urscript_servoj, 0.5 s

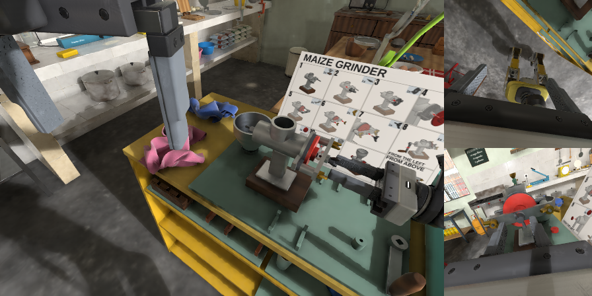R joints 56 72 -87 106 21 37 -133, 447 -167 155, 42 91 1, 91 -42 -5, 42. L joints 114 38 -61 123 -47 113 -82, 246 134 369, 0 0 -100, 0 -100 0, 110. Torso joints 430. Base. Camera 122 15 470, 73 13 -67, 18 -98 0
servoj([0.9769, 1.2516, -1.5199, 1.8423, 0.3604, 0.6376, -2.3210]) # right
rq_move(157) # right
servoj([1.9894, 0.6698, -1.0601, 2.1384, -0.8214, 1.9719, -1.4236]) # left
rq_move(0) # left
set_torso([0.430])
set_base([0.000, 0.000, 0.0000])

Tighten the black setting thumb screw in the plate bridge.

servoj([1.0394, 1.2266, -1.5627, 1.8295, 0.3786, 0.6183, -2.3090]) # right
servoj([1.9889, 0.6699, -1.0605, 2.1401, -0.8218, 1.9708, -1.4227]) # left
set_base([0.000, 0.000, 0.0002])
